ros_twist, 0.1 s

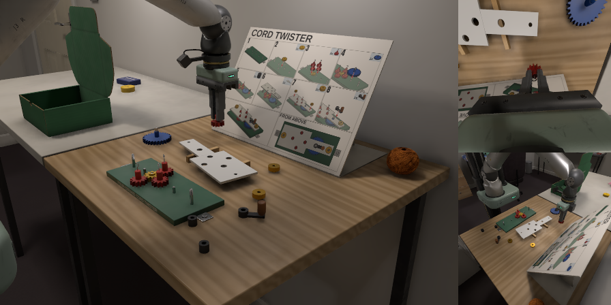R 668 70 72, 0 0 -100, 2 100 0, 11. Camera 49 -727 383, 59 72 -38, 77 -64 -2

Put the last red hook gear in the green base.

twist: {linear: {x: -0.079, y: -0.026, z: 0.001}, angular: {x: 0.00, y: 0.00, z: 0.09}}
gripper: {position: 0.000}
